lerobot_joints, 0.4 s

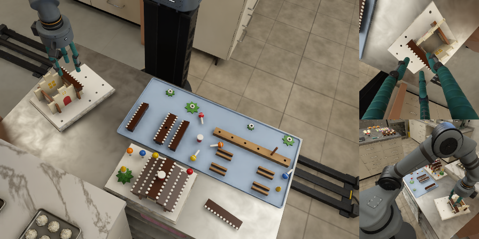R joints -35 65 44 93 -13 50 62, 542 -113 149, 0 1 -100, 96 -27 0, 56. Torso joints 854. Base. Camera 1062 495 1008, -50 -15 -85, -42 90 8
{"j1.pos": -35.1, "j2.pos": 65.1, "j3.pos": 44.3, "j4.pos": 93.2, "j5.pos": -12.6, "j6.pos": 49.9, "j7.pos": 62.1, "grip.pos": 44, "t1.pos": 853.6, "forward.pos": 0.0, "left.pos": 0.0, "turn_left.pos": 0.0}

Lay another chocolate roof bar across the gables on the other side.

{"j1.pos": -37.0, "j2.pos": 62.7, "j3.pos": 41.0, "j4.pos": 96.1, "j5.pos": -13.2, "j6.pos": 50.9, "j7.pos": 52.7, "grip.pos": 44, "t1.pos": 853.6, "forward.pos": 0.0, "left.pos": 0.2, "turn_left.pos": 0.0}
